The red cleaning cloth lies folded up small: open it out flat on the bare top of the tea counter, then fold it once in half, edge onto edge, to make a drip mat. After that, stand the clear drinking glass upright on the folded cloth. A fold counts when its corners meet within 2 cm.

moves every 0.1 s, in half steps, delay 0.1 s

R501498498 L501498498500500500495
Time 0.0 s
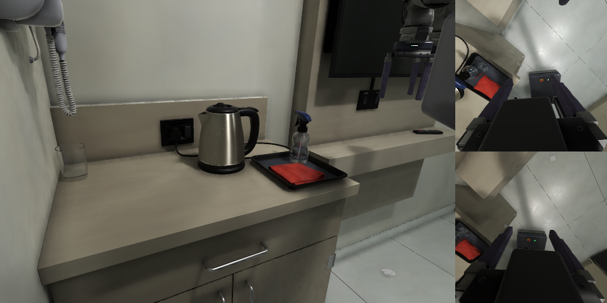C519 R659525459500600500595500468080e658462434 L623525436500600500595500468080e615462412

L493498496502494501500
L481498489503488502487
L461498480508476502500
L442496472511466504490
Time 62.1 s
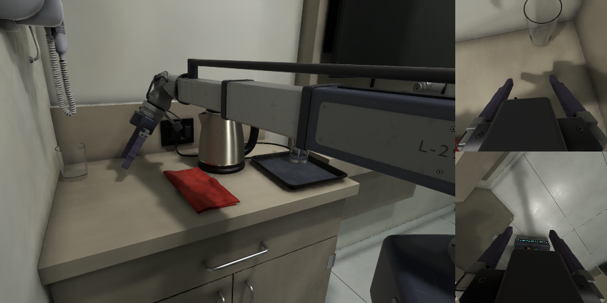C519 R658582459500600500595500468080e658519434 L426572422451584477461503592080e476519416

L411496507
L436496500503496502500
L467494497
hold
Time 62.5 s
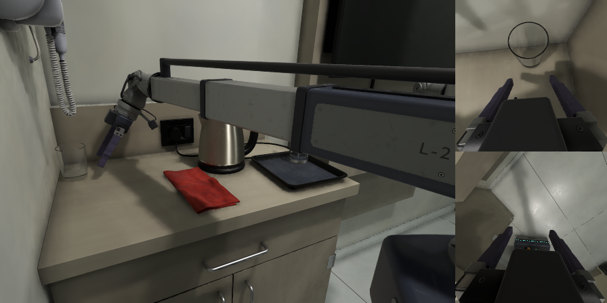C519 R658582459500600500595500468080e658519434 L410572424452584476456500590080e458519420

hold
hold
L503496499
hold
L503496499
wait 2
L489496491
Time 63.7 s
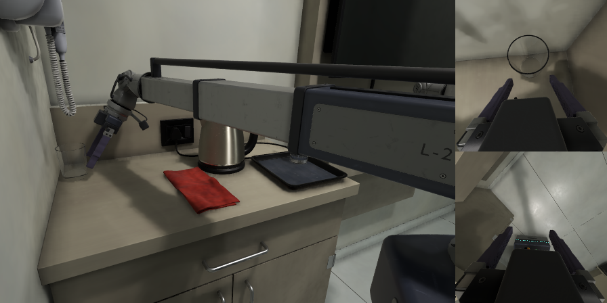C519 R658582459500600500595500468080e658519434 L403572421451584476456500590080e453519418

L448496470
L460494477
L472494484
L486496492
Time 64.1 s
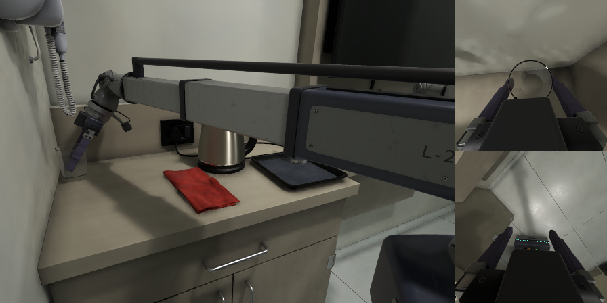C519 R658582459500600500595500468080e658519434 L394572416451584476456500590080e443519414

hold
hold
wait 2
L503494499499500502493
hold
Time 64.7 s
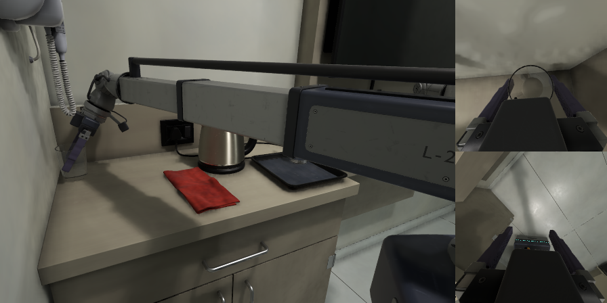C519 R658582459500600500595500468080e658519434 L392572416451584476456500590080e442519413

hold
hold
L501498498500500500493
L501498498500500500493
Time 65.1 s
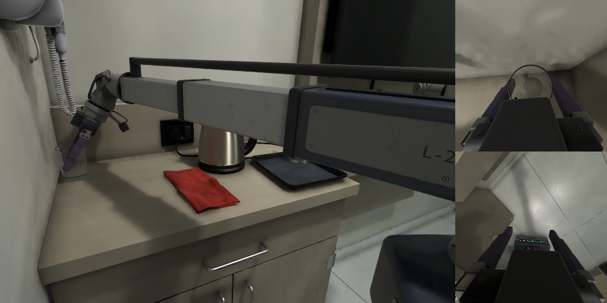C519 R658582459500600500595500468080e658519434 L392572416451584476456500590073e442519414

L501496498500500500493
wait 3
R501494498 L501492498
R501480498e500482500 L501480498e498482499
R503464499e500466500 L501462498e498466499
R503454499e499456502 L502452497e498456499
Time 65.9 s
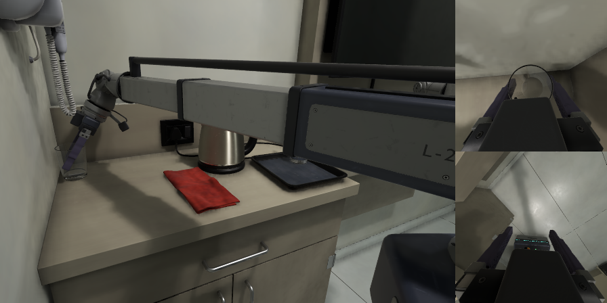C519 R658581459500600500595500468080e658518434 L392571416451584476456500590069e442518414

R503458499e499462502 L504456498e500462500
R501474498e497476501 L503472499e499476502
hold
hold
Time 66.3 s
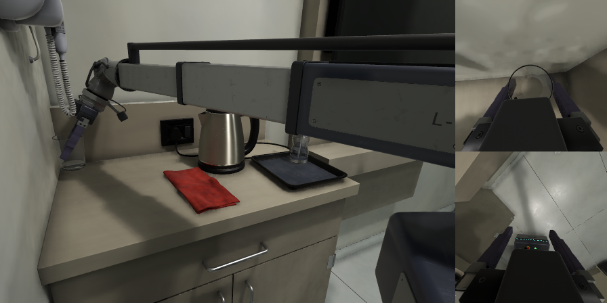C519 R658574459500600500595500468080e658511434 L392564415451584476456500590069e442511413

hold
hold
L522496501500502500500
L548496504500506500500
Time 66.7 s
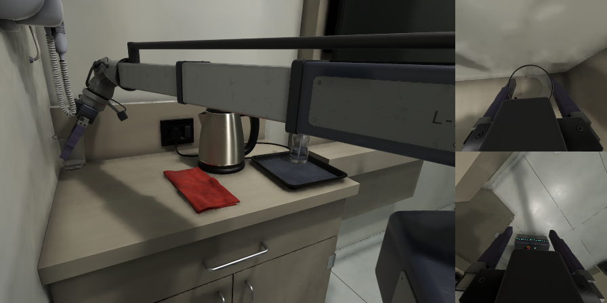C519 R658574459500600500595500468080e658511434 L392564416451584476456500590069e442511414

L581496502500514500500
R503498499 L602496498500520500500
L613496491500526500500
L616496486500530500500
